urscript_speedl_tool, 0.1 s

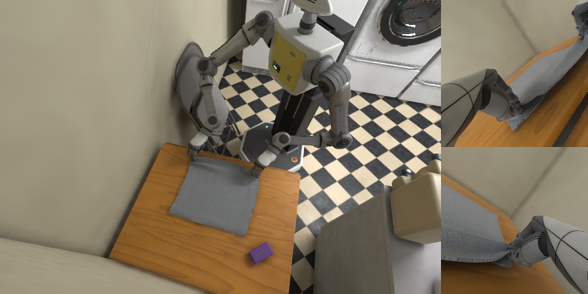R -170 1100 596, -32 87 -38, -55 -50 -67, 0, tips 18 45 134, 26 57 136, 5 44 132, -11 51 132. L 161 1099 498, -33 87 -38, 57 50 65, 0, tips 17 -42 135, 21 -55 136, 7 -50 136, -11 -52 132. Camera 1889, -2 86 52, 100 2 0

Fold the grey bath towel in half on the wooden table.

speedl(in_tool([0.002, 0.002, 0.006, 0.00, 0.00, 0.00]), a=5) # right
rq_move(254) # right
set_thumb([0.000, 0.000, 0.000]) # right
set_index([0.000, 0.000, 0.000]) # right
set_middle([0.000, 0.000, 0.000]) # right
set_ring([0.000, 0.000, 0.000]) # right
speedl(in_tool([0.000, 0.000, 0.000, 0.00, 0.00, 0.00]), a=5) # left
rq_move(255) # left
set_thumb([0.000, 0.000, 0.000]) # left
set_index([0.000, 0.000, 0.000]) # left
set_middle([0.000, 0.000, 0.000]) # left
set_ring([0.000, 0.000, 0.000]) # left
